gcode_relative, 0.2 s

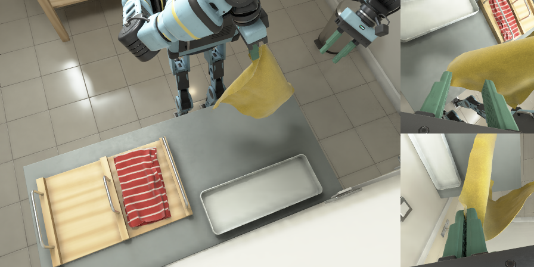R 444 -46 543, 26 25 -93, -97 7 -25, 2. L 468 218 450, 19 -61 -77, -66 -66 35, 41. Base. Camera 827 -370 1205, -32 16 -94, 35 93 4

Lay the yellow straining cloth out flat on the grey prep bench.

T1 G91 G1 X0.0 Y0.0 Z0.0 A0.0 B0.0 C0.0 S0.0
T2 G91 G1 X0.3 Y-0.5 Z0.2 A0.0 B0.0 C0.0 S44.6
